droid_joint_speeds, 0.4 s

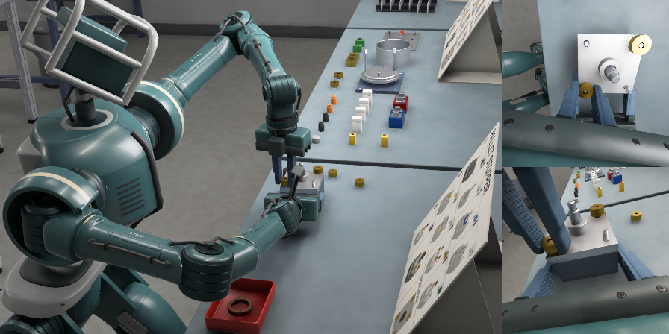R joints 83 11 -102 93 -37 10 -63, 397 218 28, -4 96 -29, 100 5 0, 84. L joints -49 126 60 123 112 -81 -38, 366 216 72, 0 0 -100, 99 -16 0, 20. Torso joints 280. Base. Camera 798 -1342 943, -28 84 -46, 96 28 -7

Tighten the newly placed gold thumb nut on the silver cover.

[0.00, 0.00, 0.00, 0.00, 0.00, 0.00, 0.00, 0.33, 0.01, 0.02, -0.01, 0.00, 0.00, 0.01, -2.17, 1.00, 0.001, 0.000, 0.000, 0.000]
